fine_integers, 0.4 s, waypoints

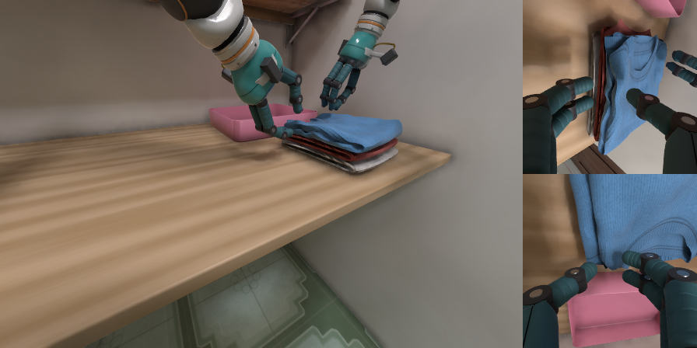R 696 -169 898, 6 28 -96, -67 72 17, 26, tips 0 -22 145, 12 21 147, -12 21 147. L 554 -41 884, 50 -54 -68, 46 -50 73, 35, tips 0 27 145, 12 -25 147, -12 -26 146. Base. Head 2 28. Camera 189 3 953, 88 3 -47, 3 -100 0
69606,-16940,89760,-10566,27615,3635,2626,0,-2231,14537,1152,2097,14674,-1151,2113,14662,55439,-4091,88387,21869,8514,3733,3489,0,2655,14512,1152,-2532,14661,-1152,-2556,14630,0,0,0,344,4886

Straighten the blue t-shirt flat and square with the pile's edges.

69531,-16902,87240,-10586,27742,3581,2654,0,-2301,14575,1151,2133,14684,-1152,2149,14672,55430,-4108,88370,21868,8513,3733,3520,0,2737,14537,1152,-2521,14667,-1151,-2573,14627,1,4,-3,330,4888
